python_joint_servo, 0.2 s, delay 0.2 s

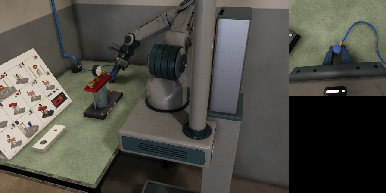R joints -84 -75 -118 102 -46 35 -59, 462 -348 32, 47 31 -83, 56 -83 1, 21. Torso joints 554. Base. Camera -162 836 671, 30 -81 -50, -95 -32 -5
arm.servo_j([-1.460, -1.306, -2.065, 1.777, -0.794, 0.619, -1.037])
arm.gripper.move(0.021)
torso.move(0.554)
base.move(0.000, 0.000, 0.000)

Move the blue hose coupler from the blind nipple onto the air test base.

arm.servo_j([-1.437, -1.255, -2.024, 1.810, -0.769, 0.645, -1.018])
arm.gripper.move(0.013)
